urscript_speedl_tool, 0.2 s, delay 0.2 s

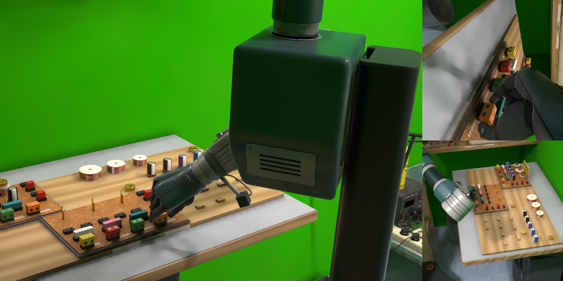R -78 660 1239, -35 80 48, -78 2 -62, 19, tips 16 23 124, 15 71 126, 7 44 67, -10 41 60, -22 40 54. Base. Camera 705, 2 36 93, 100 -4 0

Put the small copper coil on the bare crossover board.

speedl(in_tool([0.000, 0.004, -0.004, 0.00, 0.00, 0.00]), a=5)
rq_move(189)
set_thumb([0.000, 0.000, 0.000])
set_index([0.000, -0.003, -0.005])
set_middle([-0.005, -0.001, 0.005])
set_ring([0.000, 0.000, 0.000])
set_little([0.002, -0.002, 0.005])
set_base([0.000, 0.000, 0.00])
